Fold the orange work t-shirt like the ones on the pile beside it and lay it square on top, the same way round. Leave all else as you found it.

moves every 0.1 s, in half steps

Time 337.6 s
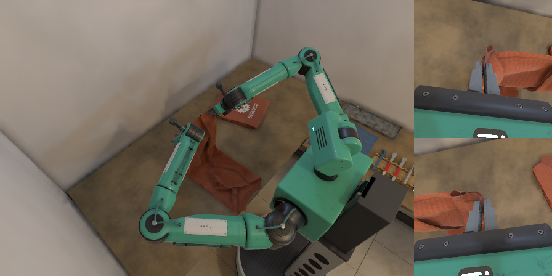C551 R500738479448579533562508578006e612678498 L461738436462579549573492568004e456705320

R480498523 L479498521 B483500500
R480498523 L477496521 B482500500
R478498523 L478498523 B482500500
R478496523 L478498523 B483500500
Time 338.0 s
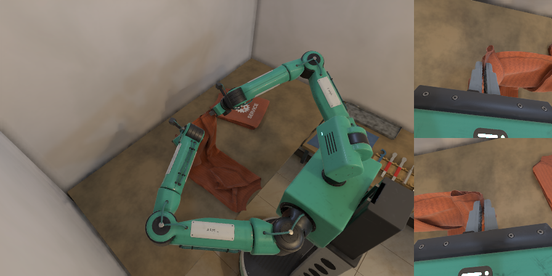C551 R500738479448579533562508578006e615679493 L461738435463579549573492568004e461706319

R478496523 L478498523 B483500500
R478500523 L478496523 B482500500
R477498521 L477496521 B482500500
R479496521 L479496521 B483500500
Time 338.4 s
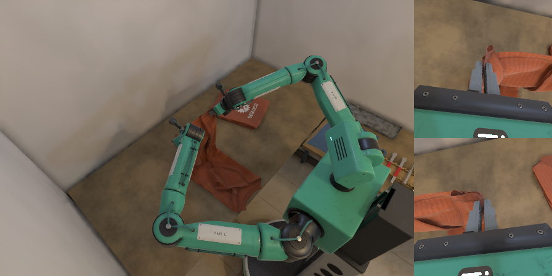C551 R500738479448579533562508578006e617681487 L461738435463579549573492568004e467706317

R480496523 L480498523 B483500500
R478500523 L478500523 B483500500
R477498521e477506492 L480498523 B484500500
R479496521 L479496521 B484500500
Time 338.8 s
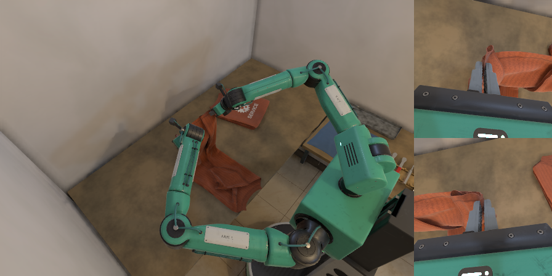C551 R500738479448579533562508578006e619683481 L462739436463579549573492568004e473707317

R481496522 L479496521 B484500500
R481498520 L481496520 B484500500
R481498520 L483496520 B484500500
R481498520 L480498518e504496522 B485500500
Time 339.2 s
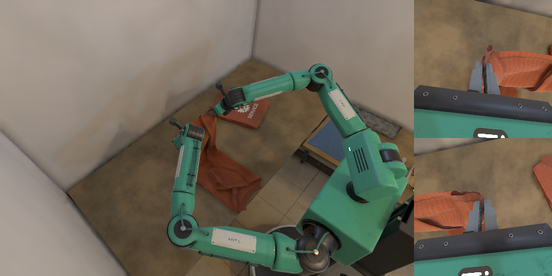C551 R500738479448579533562508578006e621684476 L462738435463579549573492568004e478707316

R482498518 L480498518 B486500500
R482498518 L482496518 B486500500
R484498517 L484498517 B486500500
R486496515 L486496517 B487500500
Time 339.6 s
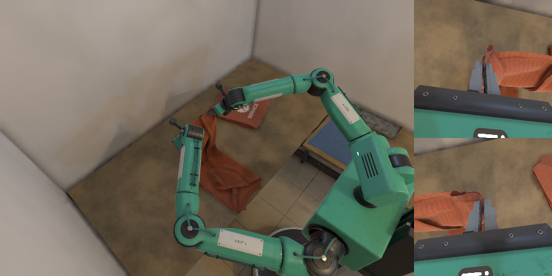C551 R500738479448579533562508578006e622686470 L462738435463579549573492568004e483707316

R486496515 L486496515 B488500500
R486498515 L486498515 B489500500
R487498514 L487498514 B489500500
R489498514 L489498512 B490500500
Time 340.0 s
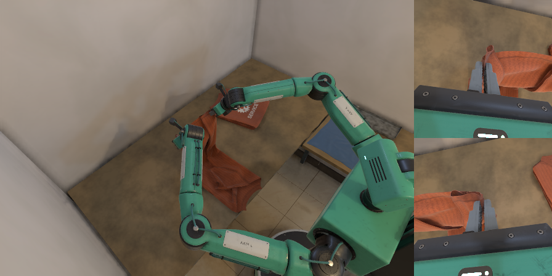C551 R500738479448579533562508578006e622688466 L462738435463579549573492568004e488707316

R491498511 L491498511 B491500500
R490498509 L491496511 B492500500
R491498511 L490498509 B492500500
R492498509 L492498509 B493500500
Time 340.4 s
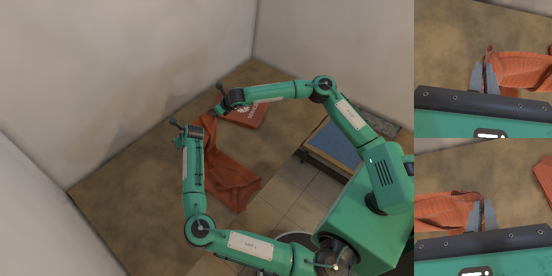C551 R500738479448579533562508578006e623689463 L462738435463579549573492568004e491707316

R493496506 L494498508 B494500500
R495496506 L495496506 B494500500
R498498507 L495498506 B495500500
R499498502 B496500500
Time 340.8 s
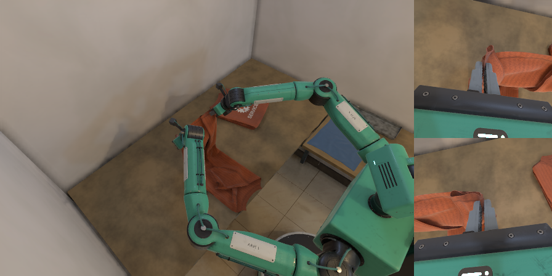C551 R500738479448579533562508578006e623690460 L462738435462579549573492568004e494708316

R499498502 L501498502
R499498502 L499498502 B498500500
hold
hold
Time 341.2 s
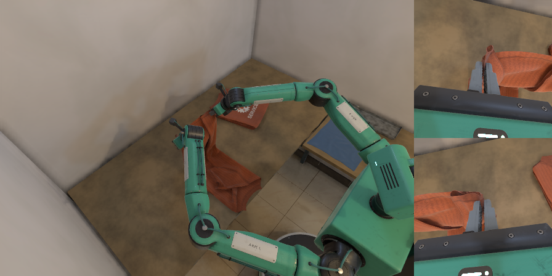C551 R500738479448579533562508578006e623691459 L462739435463579549573492568004e494708316

hold
hold
hold
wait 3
R510488491502500501500 L510490491502500501500
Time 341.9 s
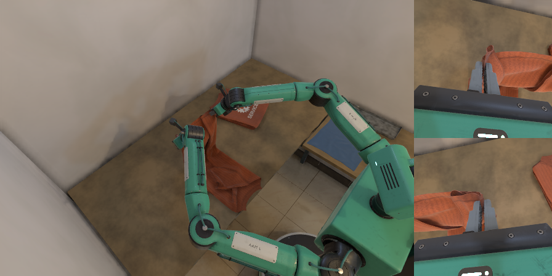C551 R500738479448579533562508578006e623691459 L462738435462579549573492568004e494708316

R518480484504500505500 L516482485504500505500
R524478481504500507500 L521478479506500507500
R524480481506500505500 L524480476506500505500
R523490479506500505500 L525488478506500505500
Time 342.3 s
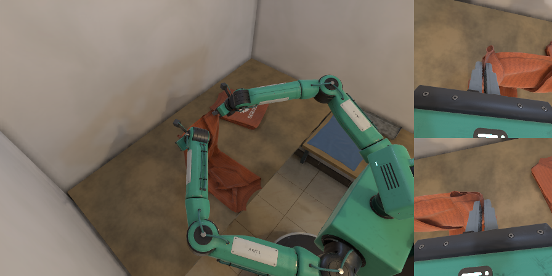C551 R504734475445575536562508578006e628687461 L466735431460575552573493568004e493707310

R525498478506500505500 L524498476504500505500
R527510478504500505500 L526510476504500505500
R529518477504500505500 L528518475506502505500
R530526475506500505500 L530526475506502505500
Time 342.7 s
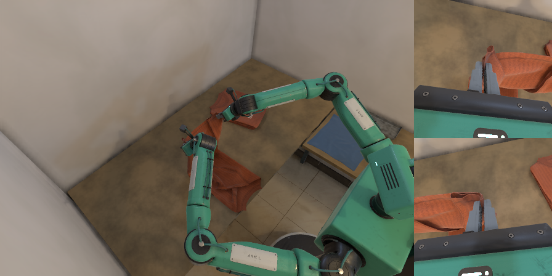C551 R509736470442572538562508578006e633685463 L471737426457572555574493567004e491708304

R530532473506500505500 L530532473504500505500
R530536473504500505500 L530536473504500505500
R532536474504500505500e513508509 L530536475506500505500
R534536473503500503500 L531534472
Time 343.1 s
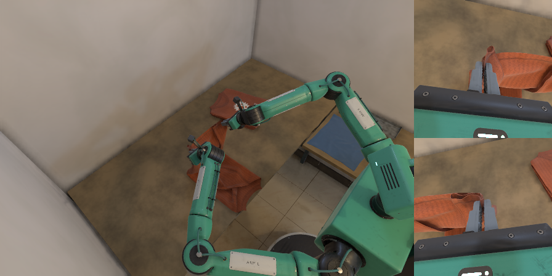C551 R516744465439568541561507579006e637687466 L477745421454568557574493567004e490713297

R533532472503500503500 L533532470503500503500
R533534472503500503500 L533534470503500503500e497514476
R533536472503500503500 L533536472503500503500
R533536472503500503500 L533536472503500503500
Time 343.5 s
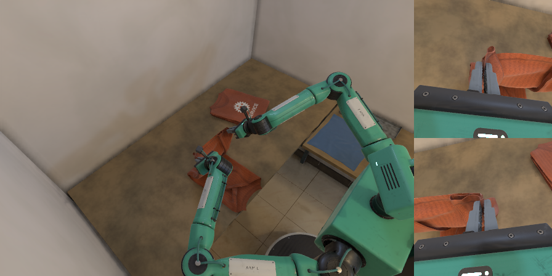C551 R522752459437565543561507579006e640689468 L484752415452565559574493567004e490716291

R535536469503500503500e504516507 L533536472503500503500
R535536471503500503500 L533536470503500503500
R533534472505500503500 L533534470503500503500
R533536472505500503500 L533538470503500503500
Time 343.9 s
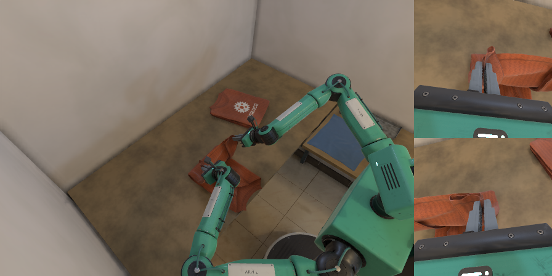C551 R530760453436563544561507579006e642693470 L491761408451563560574494567004e489721287

R533536472503500503500 L531536472503500503500
R533538472503500503500e500524506 L531536472503500503500
R531536472503500503500e497522505 L531536472503500503500
R531534472503500503500e497526505 L531536472503502503500
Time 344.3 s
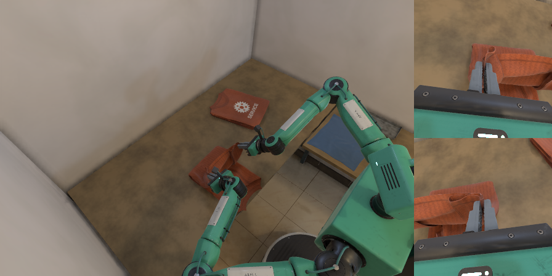C551 R536768447434560546561506579006e642699471 L497769402449560562574494567004e490726283

R530534475503500503500e497528505 L530534473503502503500
R529534477503500503500e495528504 L528532475503500503500
R529532477503500503500e495528504 L526532476503500503500
R527532478503500503500e495530504 L526532476501500504500
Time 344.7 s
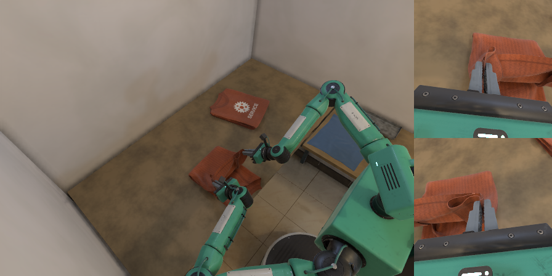C551 R543776442433557547561506579006e642704472 L503776397448557564575494566004e490732280

R525530478503500503500e492532500 L524532476501500504500
R523530479e492530500 L525530480503500503500
R522528481502500501500e492524500 L524526481503500503500
R522526483503500503500e494522502 L522524481
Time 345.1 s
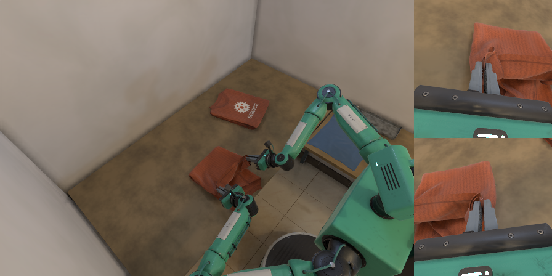C551 R547783437432555548560506580006e640710472 L508783392447555564575495566004e491737278

R520522484e489514497 L518522484502500501500
R515522479501500502500e461472482 L517522487502500501500
R514518485e442426467 L515518487
R511508495e456438469 L510508491501500502500
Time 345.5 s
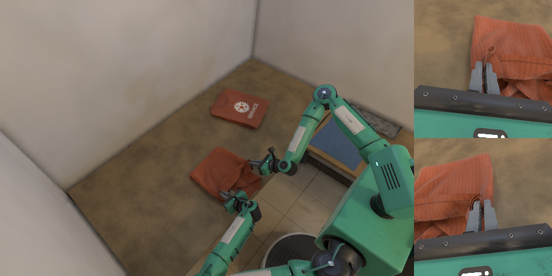C551 R551788434430553548560506580006e633705469 L511788390446554565575495566004e492740277

L505500494
R505500503
L502498501
hold
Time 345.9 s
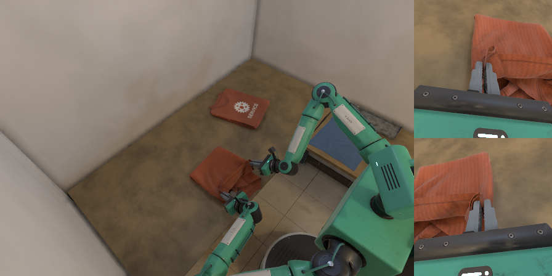C551 R551788434431553548560506580006e631701467 L512789389446553565575495566004e492741277

hold
hold
L499500498
R502498499
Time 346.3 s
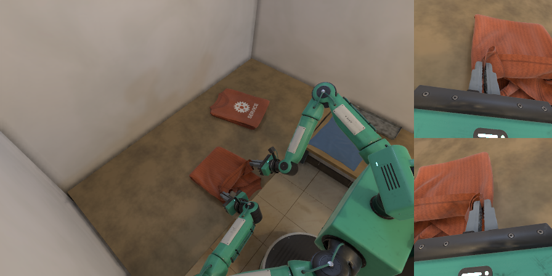C551 R551788434431554549560506580006e631701467 L512789389446553565575495566004e492741277

L502498499
hold
hold
R502498499502500501500
hold
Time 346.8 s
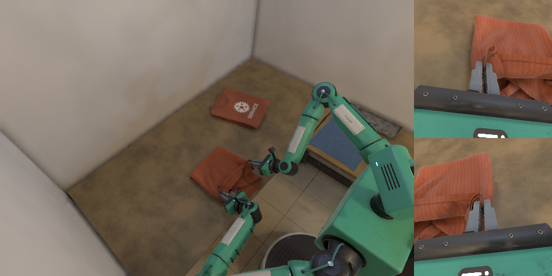C551 R551788434431553549560505580006e631702467 L511789389446553565575495566004e492741277

R503500497e490498493 L503500497
R507502494502504501500e475490484 L507502496503500503500
R508504491505506503500e465492479 L512504492506500505500
R509506489507508502500 L514504490506500505500
